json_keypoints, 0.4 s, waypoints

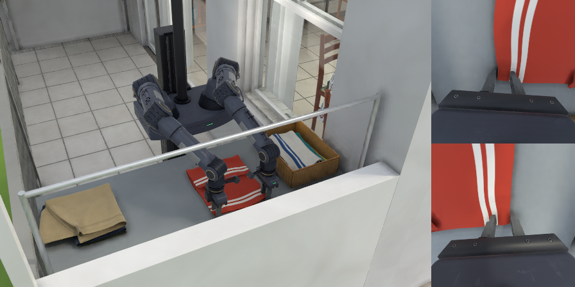R 631 -121 815, 0 0 -100, 100 0 0, 30. L 635 113 817, 1 0 -100, -100 -1 -1, 30. Base. Camera 1801 -671 2143, -72 34 -60, 43 90 0
{"right": {"points": [631.2, -121.3, 935.4, 606.3, -120.8, 815.4, 656.7, -120.6, 815.5]}, "left": {"points": [633.7, 112.8, 937.4, 609.4, 112.4, 817.2, 659.7, 112.7, 817.6]}, "base": [0.0, 0.0, 0.000]}

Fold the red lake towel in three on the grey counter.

{"right": {"points": [630.3, -120.9, 931.9, 605.9, -120.7, 811.8, 655.9, -120.5, 812.1]}, "left": {"points": [633.7, 113.0, 933.7, 609.6, 112.5, 813.5, 659.9, 112.8, 813.9]}, "base": [0.1, 0.3, 0.000]}
